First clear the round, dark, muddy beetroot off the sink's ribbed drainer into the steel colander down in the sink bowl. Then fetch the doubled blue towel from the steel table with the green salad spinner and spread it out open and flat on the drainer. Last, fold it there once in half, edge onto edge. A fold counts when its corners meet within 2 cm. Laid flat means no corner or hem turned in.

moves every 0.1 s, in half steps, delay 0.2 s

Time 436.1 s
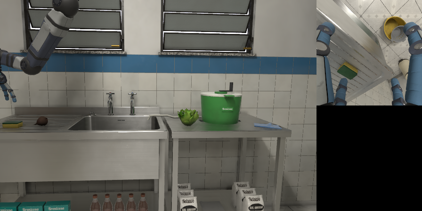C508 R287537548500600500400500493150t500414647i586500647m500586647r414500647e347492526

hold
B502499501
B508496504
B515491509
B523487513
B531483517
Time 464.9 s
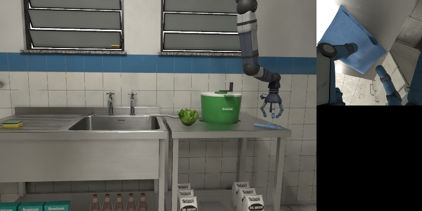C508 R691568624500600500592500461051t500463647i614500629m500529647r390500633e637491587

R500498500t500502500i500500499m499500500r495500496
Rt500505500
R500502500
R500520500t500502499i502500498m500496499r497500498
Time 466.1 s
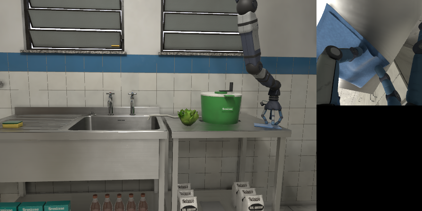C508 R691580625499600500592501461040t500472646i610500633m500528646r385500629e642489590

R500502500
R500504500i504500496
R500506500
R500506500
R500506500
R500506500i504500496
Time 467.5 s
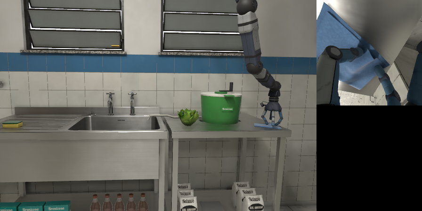C508 R692581625499600500592501461036t500474646i614500630m499525645r386500629e643489591

Rt500499501i494500505m500502501r506500505
Rt500498502i497500502m500503502r504500503
R499504497i501500499m500503502r499500499
R499506497i504500497m500503502r496500497
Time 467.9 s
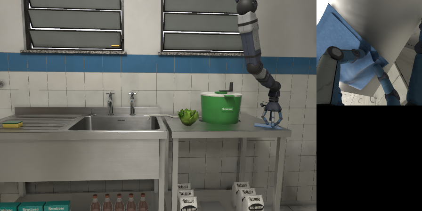C508 R692582625499600500592501461028t500477644i607500636m500521644r392500635e643489591

Ri507500495r493500495
Ri507500494r493500495
R496504498i505500496r495500496
hold
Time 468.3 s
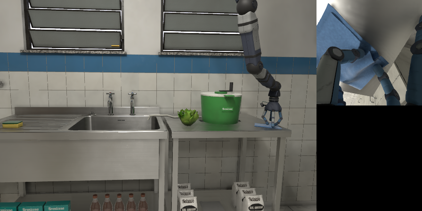C508 R692581625499600501592501461029t500477645i607500636m500522645r393500636e643489591

Ri504500496r498500498
hold
Ri502500498r499500499
R500500500
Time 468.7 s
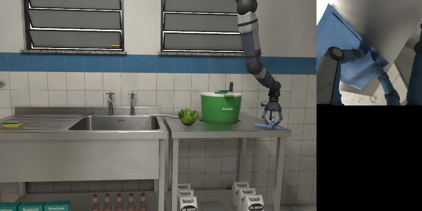C508 R692581625499600501592501461030t500477645i611500632m500522645r388500632e643489591

R498500499
R496498498
Rt500501500m500499500
Rt500505499i502500498m500494498r499500499
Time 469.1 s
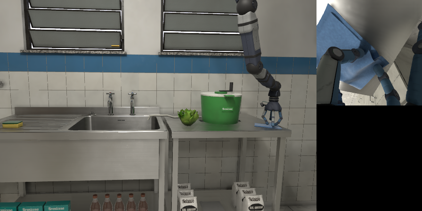C508 R692581625499600500592501461032t500476646i610500634m500523646r389500633e643489591

Rt500507497i498500502m500490496r503500502
Rt500506497i495500504r506500504
Rt500505498i495500504m500493497r506500504
Ri495500504m500497499r503500502
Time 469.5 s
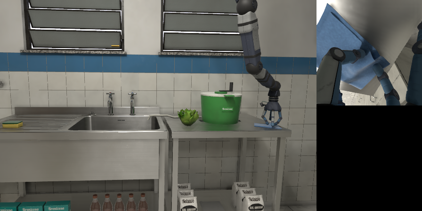C508 R691581625499600500592501461024t500479645i609500634m500519644r391500634e642489590

Rt500495503i509500492m500507504r487500490
Rt500497504m500505505
Rt500499503m500503504
Rt500503501m500498502
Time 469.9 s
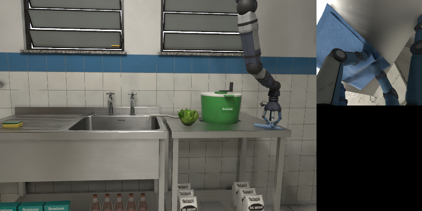C508 R691581625499600500592501461015t500483644i605500637m500514643r399500640e642489591

Rt500505500m500496500
Rt500505500m500495500
Rt500505500m500495500
Rt500505500m500495500
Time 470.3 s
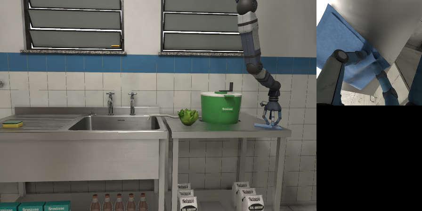C508 R691581625499600500592501461018t500483647i615500629m500517647r387500631e642489591

Rt500505500m500495500
Rt500506500m500494500
Rt500505500m500494500
Rt500506500m500494500
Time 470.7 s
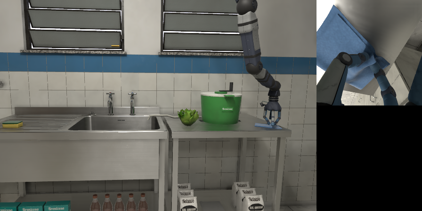C508 R691581625499600500592501461007t500489647i615500629m500512647r387500631e642489590

Rt500506499m500494499
Rt500506499m500494501
Rt500507496i499500501m500491495r499500499
Rt500512494i496500504m500485492r502500502
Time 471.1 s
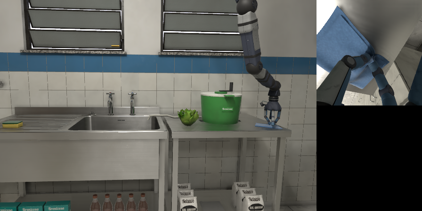C508 R691581625499600500592501461000t500492649i615500629m500508648r387500631e642489590

Rt500515492i494500505m500483490r506500505
R497494497t500514493i494500505r508500506
R496474494i494500505r508500506
R495458491498500499500i494500505r506500505
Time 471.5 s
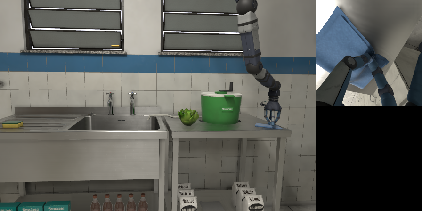C508 R691580625499600500592501461000t500492649i612500631m500507649r389500632e642489590

R497454492i493500505r507500504
R496466494i493500505
R500484496r502500501
Ri495500503r497500498
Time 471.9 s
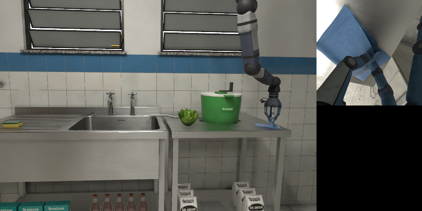C508 R691573623500600500592500461000t500492649i605500637m500507649r397500639e638490588

hold
hold
R489490478i497500501
R476482453i497500501
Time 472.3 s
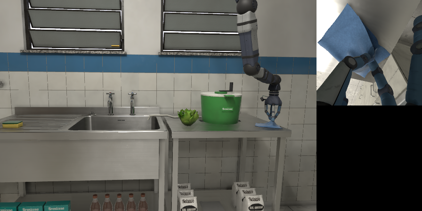C508 R690571623500600500592500461000t500492649i598500642m500507649r403500642e637491587

R468484437i497500502
R469488438i495500502
R468498435
R466508434500500500500i498500501
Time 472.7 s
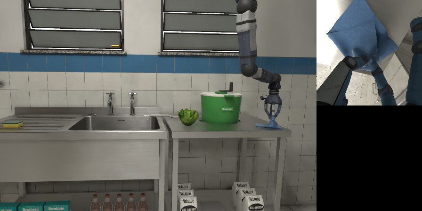C508 R686568615500600500592500461000t500492649i595500643m500507649r402500642e630492582

R468514435i498500501
R469520438
R470528442
R472532447
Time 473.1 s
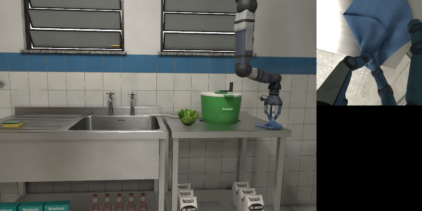C508 R679569601500600500592500461000t500492649i592500644m500507649r402500642e619493576

R477532456
R483528467
R490516483
R498506495
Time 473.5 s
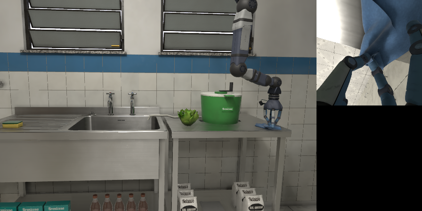C508 R674575590499600500592501461000t500492649i590500645m500507649r402500642e612493574

hold
hold
hold
Rr496500498
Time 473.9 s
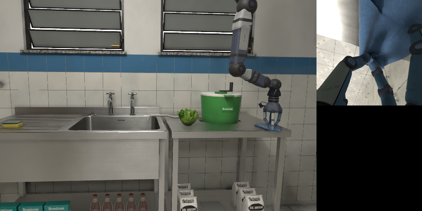C508 R672578587500600500592500461000t500492649i590500645m500507649r402500642e611492574

Rt500509495i504500498m500489493r496500497
Rt500497497i514500492m500502496r494500496
Rt500486498i517500490m500513498r489500491
Rt500483499i520500486m500516498r491500493
Rt500487499i514500490m500515500
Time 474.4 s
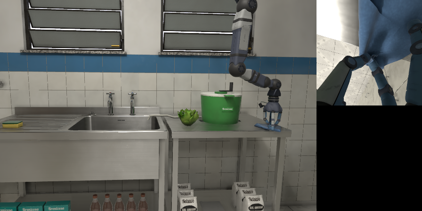C508 R673577587500600500592500461001t500491647i597500642m500508647r397500639e611492574

Rt500495500i509500493m500508501r495500496
Rr496500497
Rr496500496
Rr496500496
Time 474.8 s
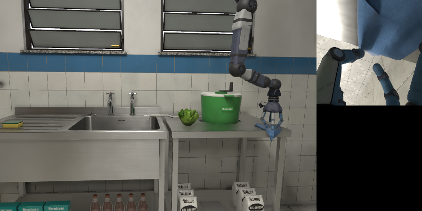C508 R673577587500600500592500461030t500477646i614500630m500522646r393500635e611492574

Rr496500496
Rr493500494
R500498500
R500474500r496500496
